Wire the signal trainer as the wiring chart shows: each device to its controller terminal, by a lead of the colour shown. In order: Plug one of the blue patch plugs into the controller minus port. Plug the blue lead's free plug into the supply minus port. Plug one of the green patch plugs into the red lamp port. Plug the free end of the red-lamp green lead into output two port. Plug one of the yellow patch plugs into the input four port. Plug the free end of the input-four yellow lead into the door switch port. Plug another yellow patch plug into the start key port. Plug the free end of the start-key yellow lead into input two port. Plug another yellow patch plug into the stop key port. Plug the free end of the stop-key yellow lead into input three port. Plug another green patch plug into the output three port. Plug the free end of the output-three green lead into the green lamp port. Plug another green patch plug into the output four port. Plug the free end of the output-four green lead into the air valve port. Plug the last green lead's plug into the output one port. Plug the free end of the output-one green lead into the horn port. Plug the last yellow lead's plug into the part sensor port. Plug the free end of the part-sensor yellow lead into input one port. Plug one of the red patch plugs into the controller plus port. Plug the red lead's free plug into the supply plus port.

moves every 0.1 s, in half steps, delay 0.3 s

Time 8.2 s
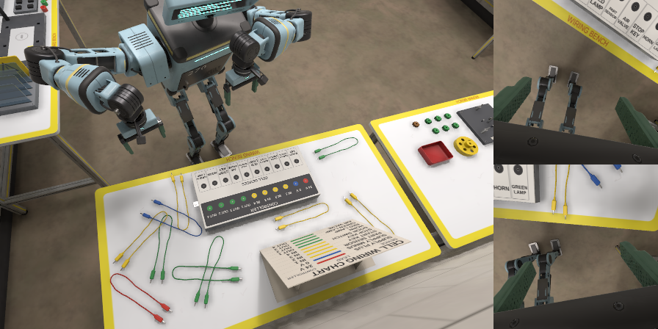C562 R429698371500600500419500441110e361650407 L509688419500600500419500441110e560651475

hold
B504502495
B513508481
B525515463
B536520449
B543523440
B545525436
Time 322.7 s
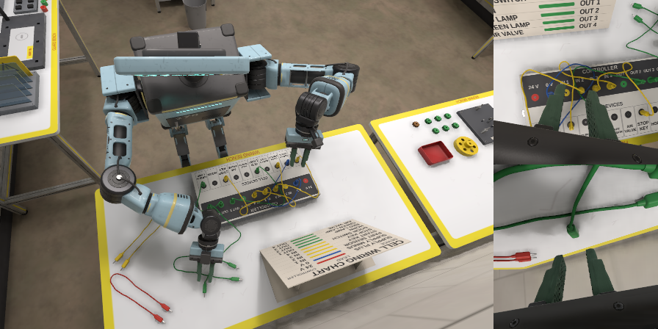C562 R482753265493562422600501492028e417690328 L559696353499590457400500504028e605672434

hold
R499506497500496500500
R499512496501492498500
R499516491501488498500e488500498
R497516489498488499500
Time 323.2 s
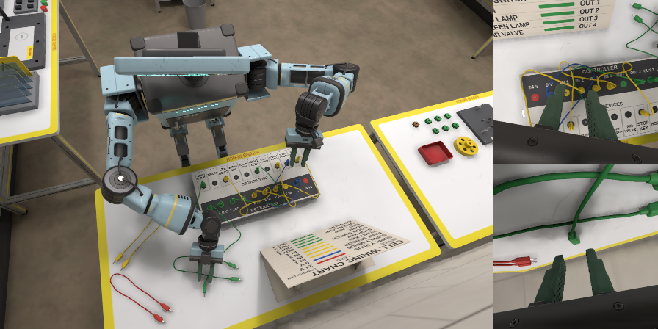C562 R482754265494562422600501492028e417690328 L559696353499590457400500504028e605672434

R499518483498490499500
R500524481500492500500
R500518481
R502514486
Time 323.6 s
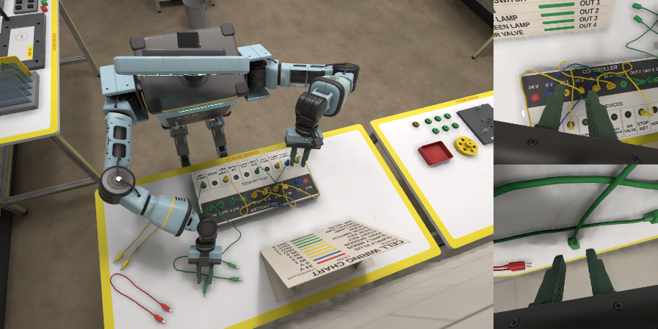C562 R482757264500561421600500500028e415691328 L559696353499590457400500504028e605672434

R501510490
R500506494
R501502498
hold
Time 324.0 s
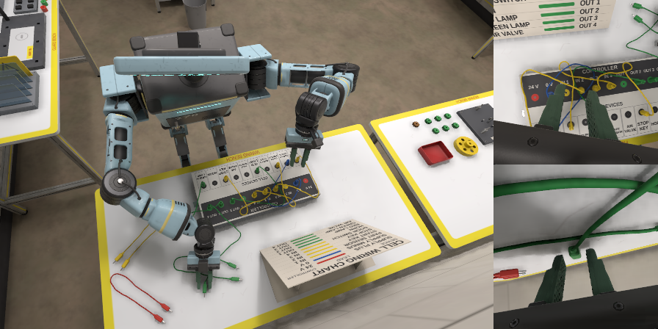C562 R482761260503561421600500503028e415694328 L559696353499590457400500504028e605672434

R500500500500500500472
hold
hold
hold
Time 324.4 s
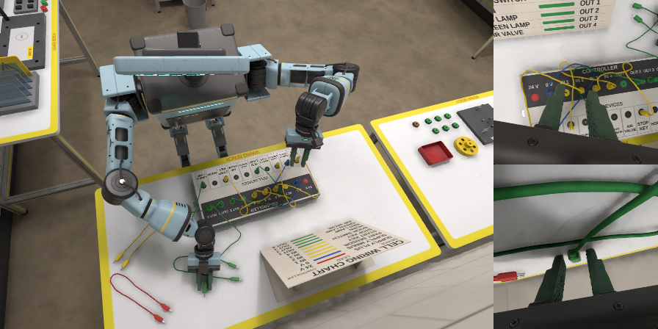C562 R482762259503561421600500503028e416695328 L559696353499590457400500504028e605672434

hold
hold
R500490500
R500480500
R499468502
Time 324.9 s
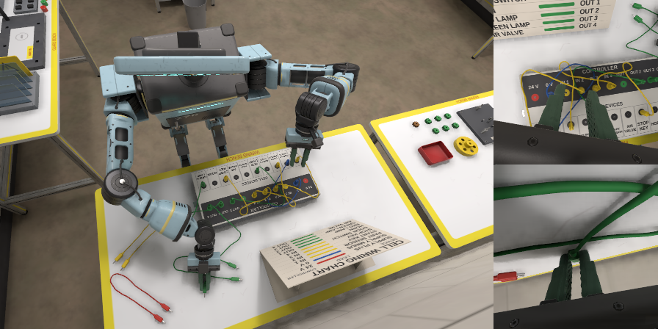C562 R482762259503561421600500503012e416695328 L559696353499590457400500504028e605672434

R497460503
R491448508
R487438513e475454498
R486428519
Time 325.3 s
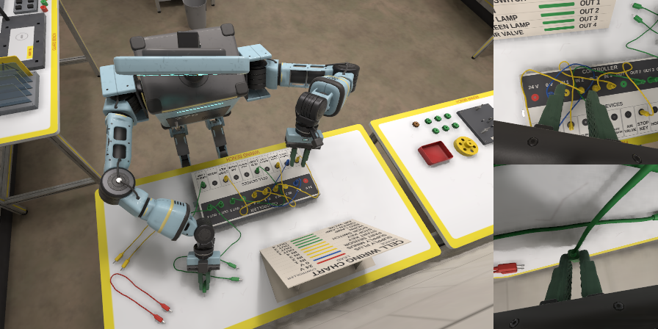C562 R482757259503561421600500503012e415692328 L559696353499590457400500504028e605672434

R484422524502500501500
R478418531504496501500
R477414533505490504500e448438506
R476428534511480506500
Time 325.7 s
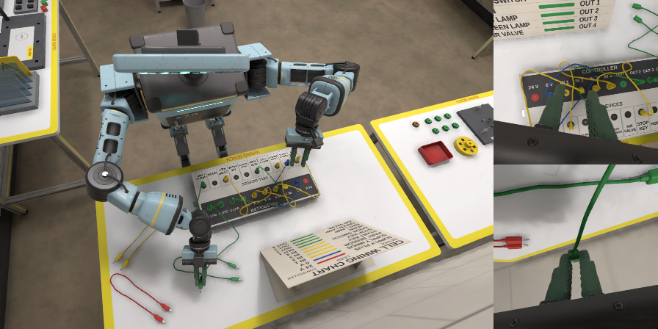C562 R479742263503561421600500503012e409683327 L559696353499590457400500504028e605671435

R479448533517474507500
R482462530517470507500
R485474527517470507500
R485476527517470507500
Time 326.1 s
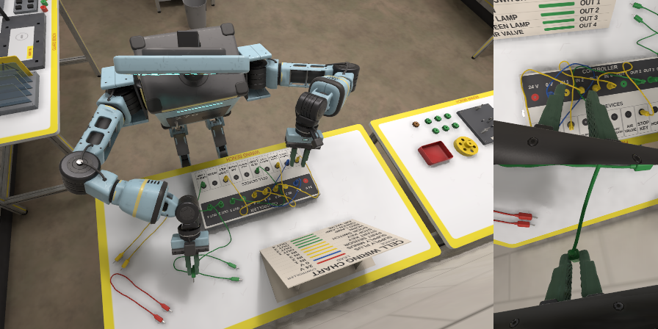C562 R474726270509566426599502514012e398672329 L559696354499590457400500504028e605672434

R485480527517470507500
R485482527517470507500
R486480525516472509500e473482512
R488480525516470509500
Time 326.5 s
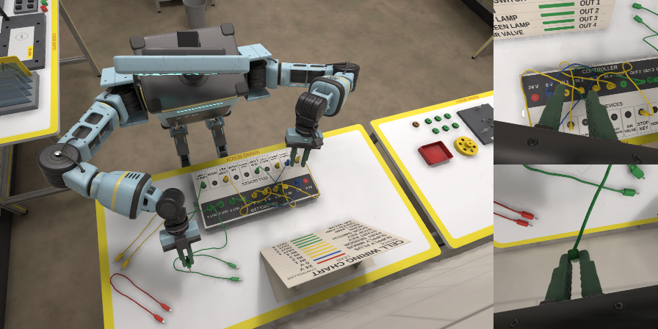C562 R471720276521575438593505536012e387666331 L559696353499590457400500504028e605672434

R487482527516470509500
R486484525514470509500
R488486524512470510500
R488488524509468511500
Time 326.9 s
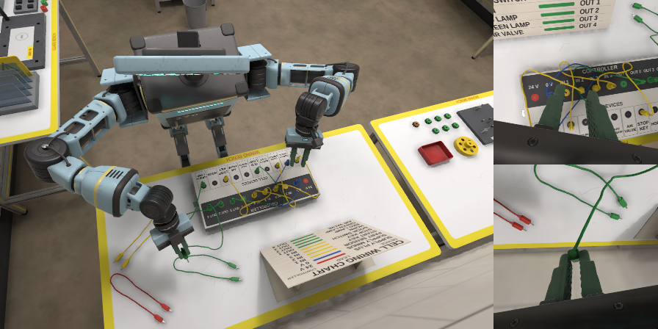C562 R468716282528584453582505557012e381663334 L559696353499590457400500504028e605672434

R490490524506468513500
R490492524504468514500
R493492523504468514500
R493492523504468514500e501490503
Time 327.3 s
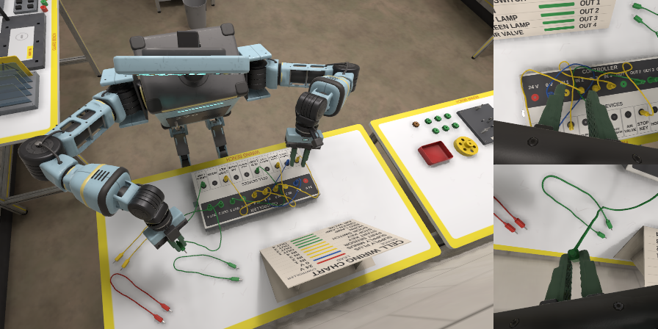C562 R465713288531589467566505575012e377663335 L559696353499590457400500504028e605672434

R493494523502468513500
R493494521500468513500
R493496521502468513500
R493496521500470513500
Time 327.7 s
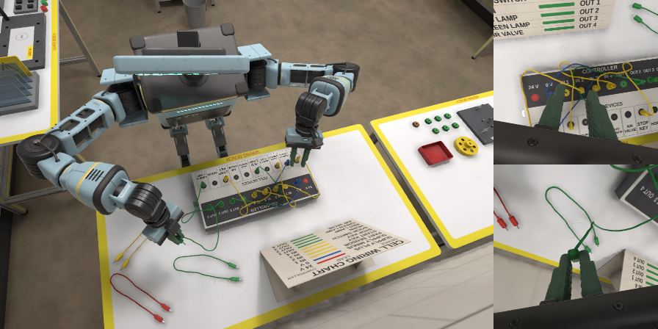C562 R463711293528593476545509589012e377662336 L559696353499590457400500504028e605672434

R495498522500470513500
R494498519498468514500
R495498517498468514500
R496496520498468512500
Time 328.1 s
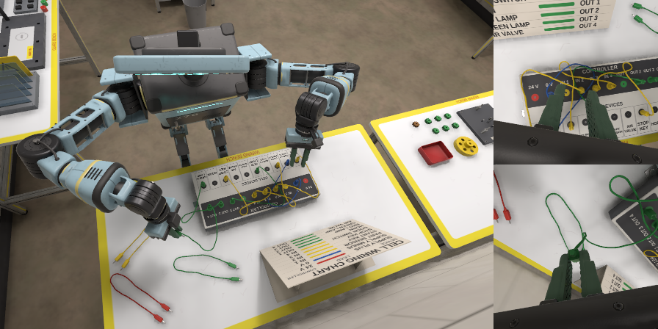C562 R462710297524596483522512597012e377661336 L559696353499590457400500504028e605672434

R496496520500468513500
R494498519498470514500e508488502
R495498517498472512500
R496498511499482508500
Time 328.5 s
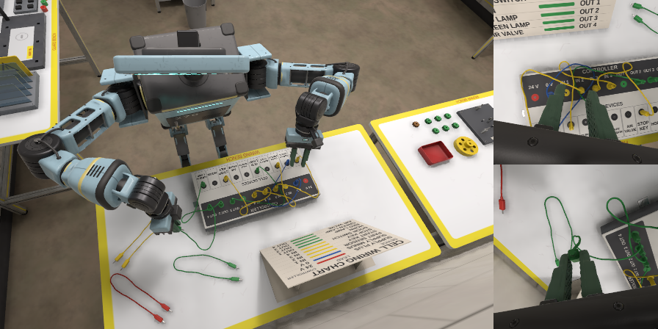C562 R461709302518597487496514599012e378661335 L559696353499590457400500504028e605672434

hold
hold
R498498508498486506500
R497496516499472510500
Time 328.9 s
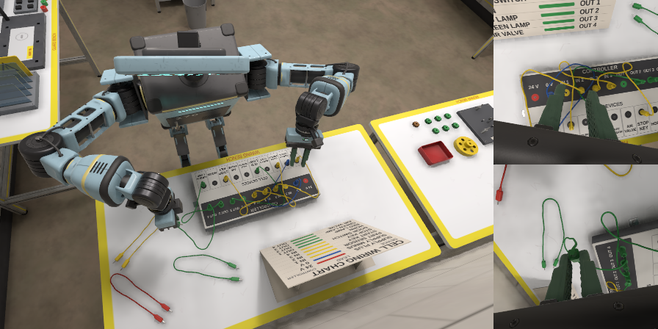C562 R460709305513598488479514597012e380659336 L559696354499590457400500504028e605672434

R496496520498468512500
R496498520498468514500
R496498520498468514500
R498498520498468512500
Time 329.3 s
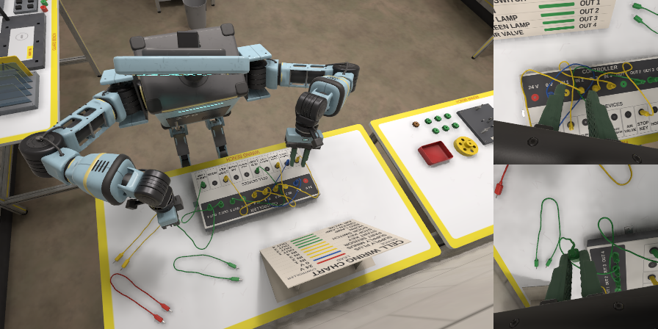C562 R460708307510599489465513593012e381659336 L559696353499590457400500504028e605672434

R498498518496468511500
R498498518496470511500e510486503
R502498521496468511500
R503500524494468511500
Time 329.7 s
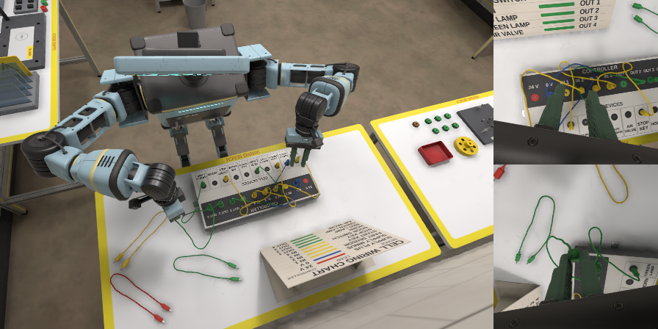C562 R459708311503599489443511581012e382658335 L559696353499590457400500504028e605672434

R505502523494468511500
R507502525494468511500
R510502526493468508500
R516504530491468508500
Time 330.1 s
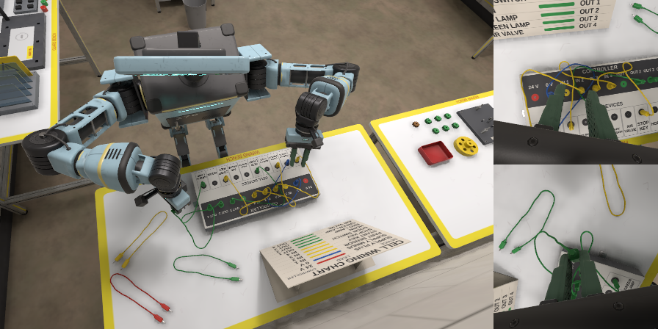C562 R459708316497599484422507562012e385655336 L559696353499590457400500504028e605672434

R519506533491468508500
R523506535490468505500
R528508536489468503500
R531510539487468500500e523488501
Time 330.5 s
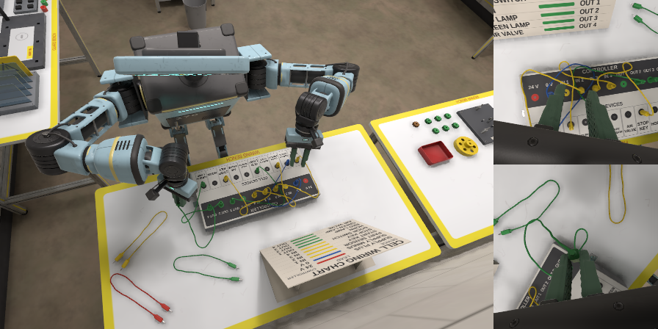C562 R463709323495597477409505541012e388654335 L559696353499590457400500504028e605672434

R533512542485468500500
R535512543485468500500
R537512543488470498500
R538512544488470498500
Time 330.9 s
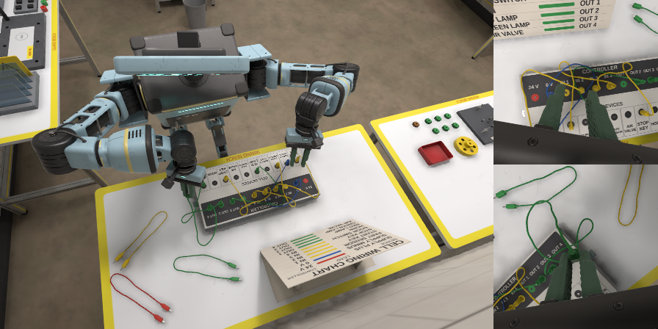C562 R468711330500595468402506520012e392653335 L559696353499590457400500504028e605672434

R539512542485468500500
R541514543485468500500e545490504
R544514546488468498500
R546514546488468498500
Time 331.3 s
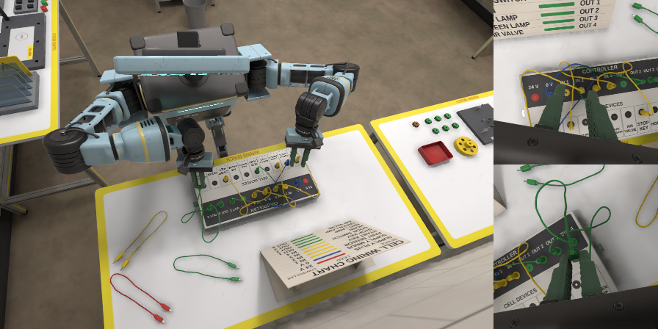C562 R476713339509591459400508496012e399651335 L559696353499590457400500504028e605672434

R550516547486468498500
R554520549485468500500
R557522552485468500500
R561524553486470498500e578500519
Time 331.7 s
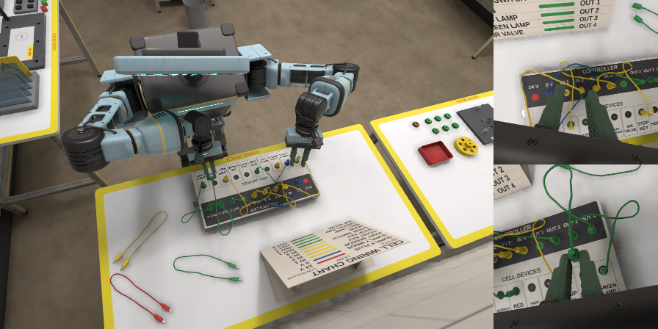C562 R488717350521586453405506468012e413650336 L559696353499590457400500504028e605672434

R558530550488472498500
R549534543490476499500
R536540531494484500500
R524544516496492499500
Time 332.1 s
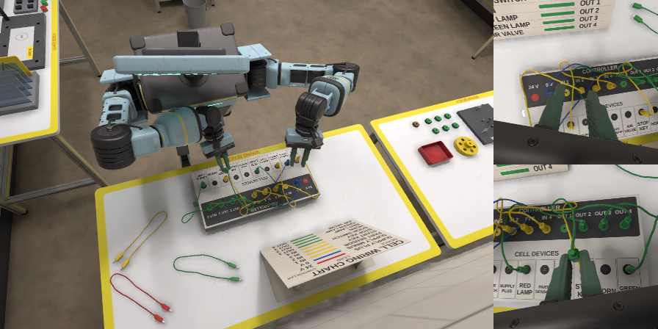C562 R499721360532581450414503449012e426650339 L559696353499590457400500503028e605672434

R515542507
R507534504
R503524503
R502514501
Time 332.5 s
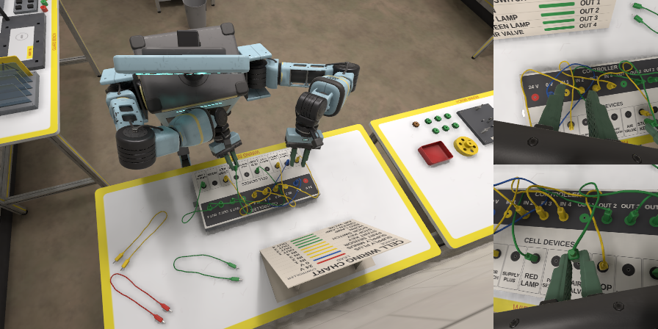C562 R506731366537578450419500441012e438654341 L559696353499590457400500503028e605672434

hold
hold
R500500500
hold
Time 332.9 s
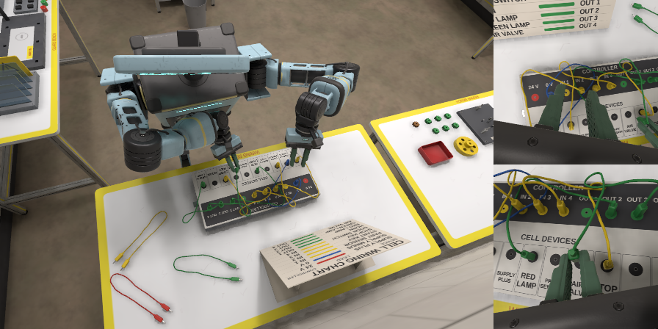C562 R507735366537578450419501441012e441658341 L559696353499590457400500504028e605672435

R500502500
R501508498
R503516499
R503522499
R502524501
R500524500
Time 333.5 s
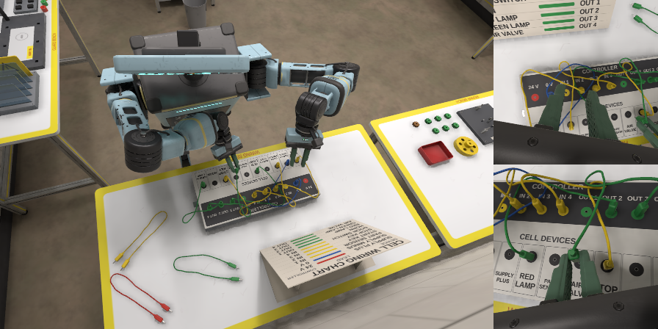C562 R507736366537579450419501441012e442659341 L559696353499590457400500504028e605672435

R500522500
R500518500
R498514499
R497510501
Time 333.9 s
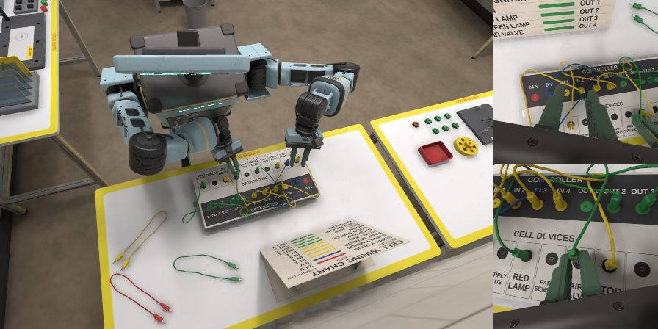C562 R508742366537578450419501441012e444662341 L559696353499590457400500504028e605672435

R499508502
R500506500
R501506498
R500506500
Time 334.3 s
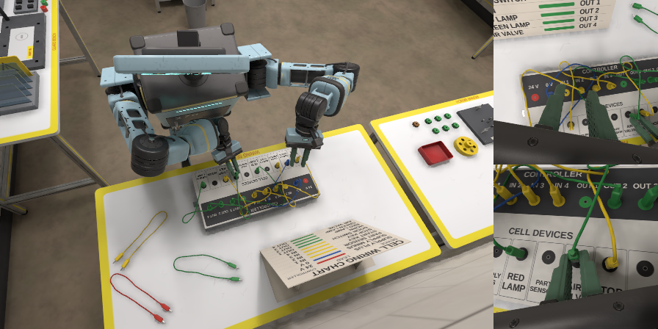C562 R507744366537578450419501441012e445664341 L559696353499590457400500504028e605672435

R500506500
R501508498
R501510498
hold
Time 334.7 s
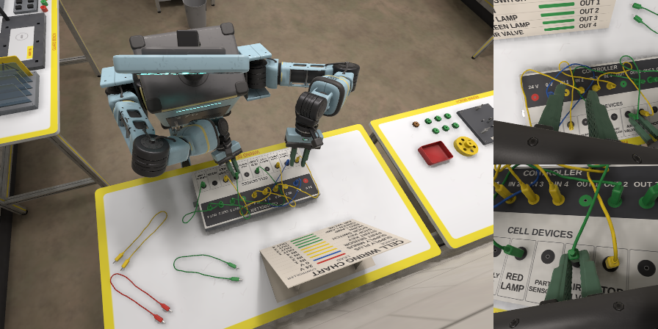C562 R507745366537578450419501441012e445665341 L559696354499590457400500504028e605672435

R501510498501500503500
hold
hold
hold
R501506496
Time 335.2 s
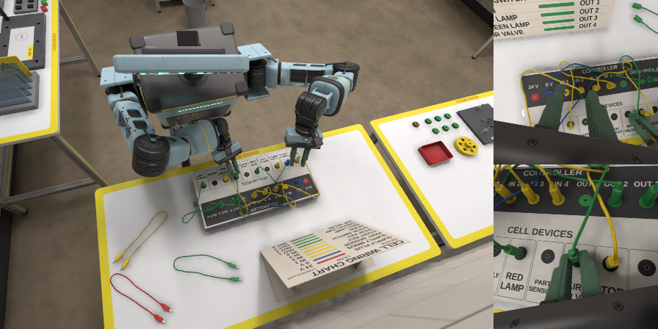C562 R507746367537579450419500441012e445666341 L559696354499590457400500504028e605672435

R501510496
R501512496
R501516496
R501520496
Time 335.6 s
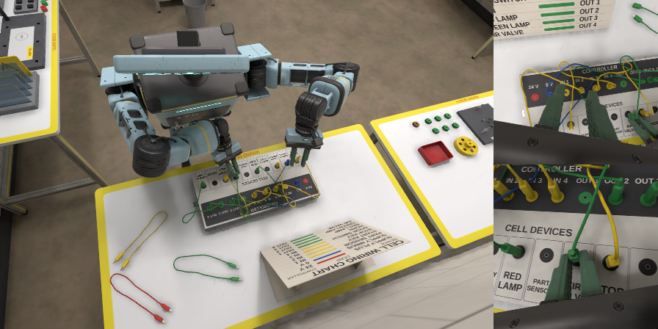C562 R507747366537579451419500441012e445666341 L559696354499590457400500504028e605672435

R501520496
R501520496
R501524496
hold
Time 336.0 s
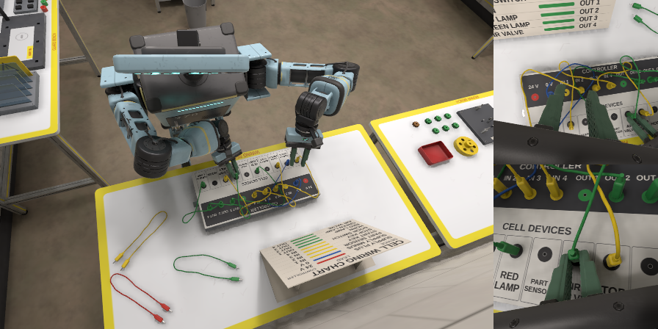C562 R507748367537578450419500441012e446667341 L559696354499590457400500504028e605672435

hold
R501514496e502498501
R501504496503498503516 Le501504498
R501502496
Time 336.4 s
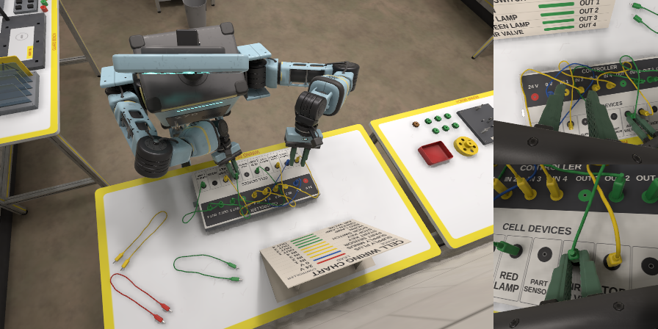C562 R507748367538577449419500441012e447668341 L559696354499590457400500504028e605672435

hold
hold
hold
hold
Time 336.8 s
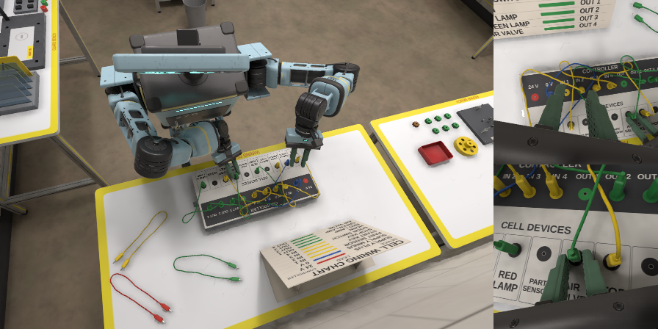C562 R507749366537579450420500440026e446667341 L559697354498591458400500504028e605672434

hold
R496488505
R495472509
R492458512500502500500
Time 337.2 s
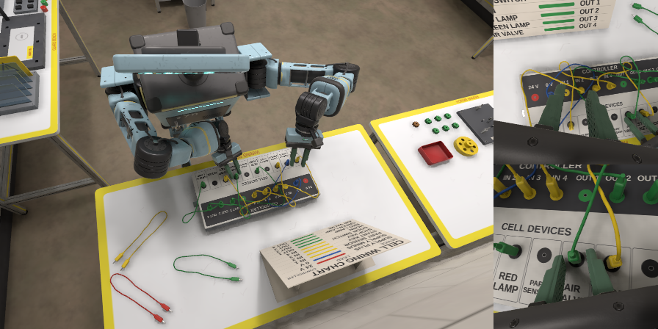C562 R508749366537579450420500440028e446667341 L559696353499590457400500504028e605672434

R490450512502502501500e487462506
R494436506504508501500
R494426500506514500500
R493436489510522501500
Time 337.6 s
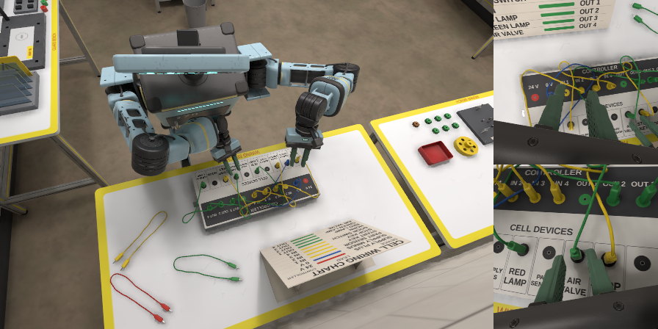C562 R506742368537579450419500441028e445664341 L559696353499590457400500504028e605672434

R491452476512526502500
R489464469512526502500
R488472467514528502500
R486476466514528502500
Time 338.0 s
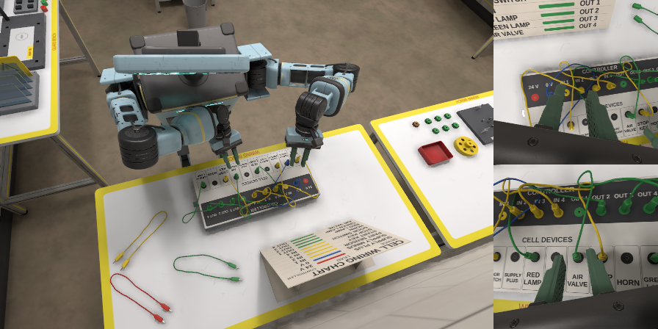C562 R505728367530582451413503451028e440655342 L559696354499590457400500504028e605672434

R486478464513528500500
R486480464513528500500
R488482467512528502500
R488482467512526502500
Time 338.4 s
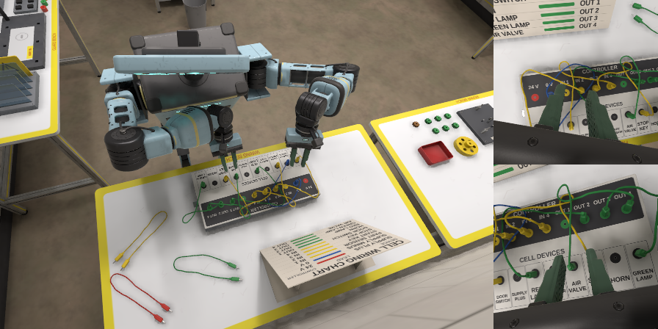C562 R502721360519587454404506471028e433654339 L559696353499590457400500504028e605672434

R486482464512528502500
R486482466514528502500
R486482466514528502500
R486482466513526500500
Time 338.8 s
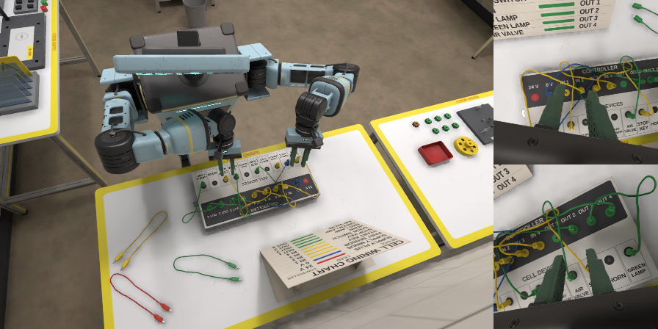C562 R499717352510591460401507492028e428654337 L559696353499590457400500504028e605672434

R486482466513526500500e482496498
R488484467513528500500
R490484465513528500500
R491486463513528498500
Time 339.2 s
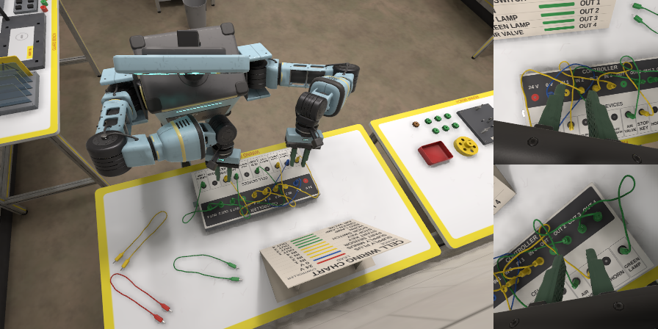C562 R495713345502595469401506514028e423654336 L559696353499590457400500504028e605672434

R491492463512526495500
R493494464512526495500
R492494466512528495500
R495494465513528494500
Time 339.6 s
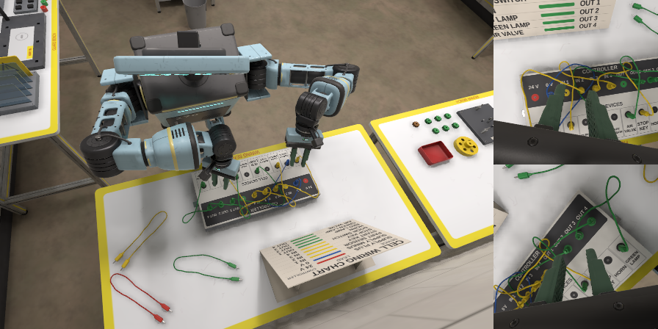C562 R493710337497598479406505535028e420655335 L559696353499590457400500504028e605673434

R495496463511526491500
R497500463512526489500
R496502467510524488500
R497502478506514494500
